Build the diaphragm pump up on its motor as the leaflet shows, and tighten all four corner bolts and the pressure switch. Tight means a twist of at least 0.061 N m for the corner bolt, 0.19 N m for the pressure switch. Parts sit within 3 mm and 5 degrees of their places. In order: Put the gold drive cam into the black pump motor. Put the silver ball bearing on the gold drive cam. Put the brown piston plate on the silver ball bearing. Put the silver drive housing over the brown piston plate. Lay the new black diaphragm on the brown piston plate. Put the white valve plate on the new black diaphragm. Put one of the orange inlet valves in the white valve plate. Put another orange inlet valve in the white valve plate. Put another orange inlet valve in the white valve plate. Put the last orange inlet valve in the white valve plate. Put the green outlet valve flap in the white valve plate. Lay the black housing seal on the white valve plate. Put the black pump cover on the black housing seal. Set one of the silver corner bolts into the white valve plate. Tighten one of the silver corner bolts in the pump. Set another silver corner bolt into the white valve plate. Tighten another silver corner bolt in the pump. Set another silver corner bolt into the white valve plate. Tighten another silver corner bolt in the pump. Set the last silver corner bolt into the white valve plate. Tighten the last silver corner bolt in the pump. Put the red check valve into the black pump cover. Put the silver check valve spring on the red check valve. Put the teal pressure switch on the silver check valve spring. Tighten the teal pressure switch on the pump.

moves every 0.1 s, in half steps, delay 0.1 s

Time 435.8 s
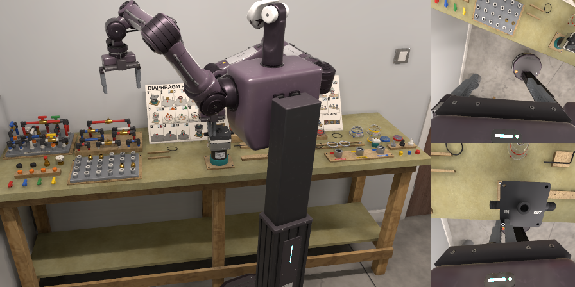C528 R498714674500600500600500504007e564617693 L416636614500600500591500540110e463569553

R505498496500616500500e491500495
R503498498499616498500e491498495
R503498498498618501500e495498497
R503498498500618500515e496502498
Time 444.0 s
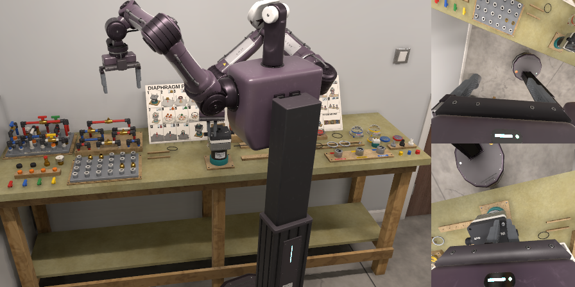C528 R498714674501600500401501483011e556595679 L417636614500600500591500540110e463569553

hold
hold
hold
hold
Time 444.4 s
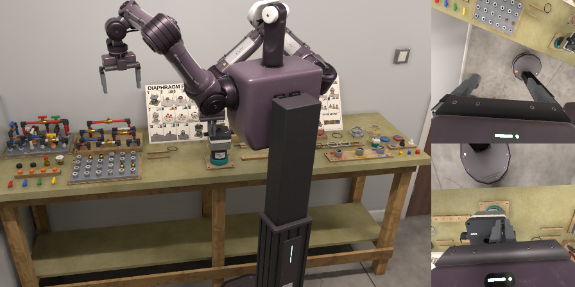C528 R498714674501600500402501480007e556595679 L417636614500600500591500540110e463569553

R504498499500550500500
R504498499500600500500
R504498499501614502500
R504498499501616502500
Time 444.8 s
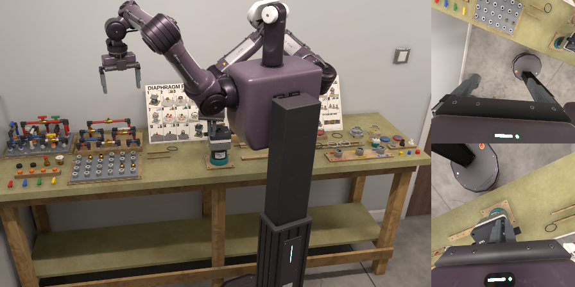C528 R498714674500600500408500538007e559600684 L416636614500600500591500540110e463569553

R504498499500618500500
R504498499500618500500
R504498499500616500500
R506498498500616500500
